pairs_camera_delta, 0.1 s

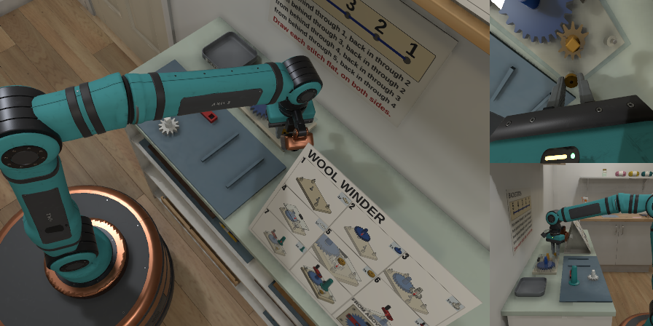R 106 -81 1103, -5 44 90, 99 -13 11, 23. Base. Camera 1001, 4 -44 -90

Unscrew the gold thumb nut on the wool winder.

position x=+1 y=+0 z=+0 rotation rx=+1.4 ry=-14.2 rz=-29.8 grip=-13 | base forward=+0 left=+0 turn_left=+0.0
